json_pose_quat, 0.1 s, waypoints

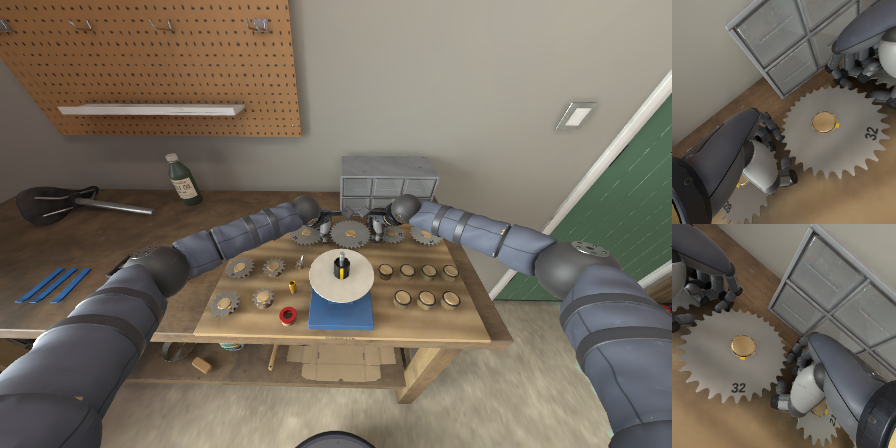R 690 -99 13, 0 12 -99, 98 20 3, 16, tips 17 25 106, 17 69 108, 6 43 74, -10 40 66, -21 39 60. L 681 47 15, 2 -12 -99, -100 7 -3, 15, tips 17 -26 106, 17 -69 108, 6 -43 74, -10 -40 66, -21 -39 60. Base. Camera 135 3 543, 75 3 -66, 3 -100 0
{"right": {"position": [0.690, -0.099, 0.013], "rotation": [0.038, -0.633, -0.772, -0.048], "gripper": 0.016, "thumb": [0.017, 0.025, 0.106], "index": [0.017, 0.069, 0.108], "middle": [0.006, 0.043, 0.074], "ring": [-0.010, 0.040, 0.066], "little": [-0.021, 0.039, 0.060]}, "left": {"position": [0.681, 0.047, 0.015], "rotation": [0.031, 0.678, -0.732, 0.051], "gripper": 0.015, "thumb": [0.017, -0.026, 0.106], "index": [0.017, -0.069, 0.108], "middle": [0.006, -0.043, 0.074], "ring": [-0.010, -0.040, 0.066], "little": [-0.021, -0.039, 0.060]}, "base": [0.000, 0.000, 0.000]}

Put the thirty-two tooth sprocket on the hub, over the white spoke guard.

{"right": {"rotation": [0.039, -0.634, -0.771, -0.048], "gripper": 0.015, "thumb": [0.017, 0.025, 0.107], "index": [0.017, 0.068, 0.107], "middle": [0.006, 0.043, 0.075], "little": [-0.021, 0.039, 0.059]}, "left": {"position": [0.680, 0.047, 0.015], "rotation": [0.037, 0.677, -0.733, 0.053], "gripper": 0.016, "thumb": [0.017, -0.025, 0.107], "index": [0.017, -0.069, 0.107], "middle": [0.006, -0.043, 0.075]}}
